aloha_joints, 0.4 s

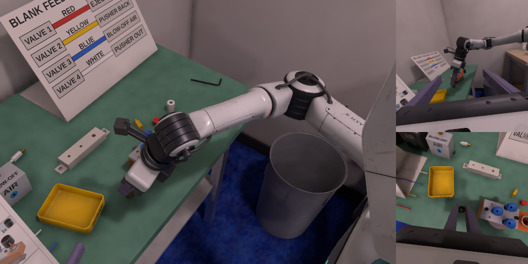R joints 85 24 -81 98 -116 84 60, 559 -48 909, 43 10 -90, 22 -98 0, 20. L joints -4 48 11 133 112 -50 135, 395 123 1045, 39 -92 -7, -92 -39 -4, 128. Torso joints 300. Camera 200 251 1602, 36 -57 -74, -80 -60 7
[-0.062, 0.830, 0.187, 2.327, 1.954, -0.881, 2.355, 1.00, 1.487, 0.427, -1.417, 1.704, -2.028, 1.463, 1.045, 0.16, 0.300]

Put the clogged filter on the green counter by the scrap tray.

[-0.062, 0.830, 0.186, 2.327, 1.954, -0.881, 2.356, 1.00, 1.461, 0.428, -1.437, 1.705, -2.057, 1.436, 1.055, 0.12, 0.300]
